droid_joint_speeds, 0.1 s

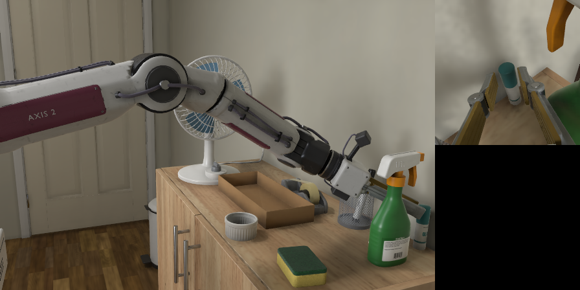R joints 86 70 52 -94 30 -70, -56 -905 94, -45 -79 -43, -87 50 0, 33. Camera -660 -223 409, 91 -36 -22, -36 -93 1

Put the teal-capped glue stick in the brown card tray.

[0.02, 0.12, -0.21, 0.15, -0.02, -0.18, 0.77]
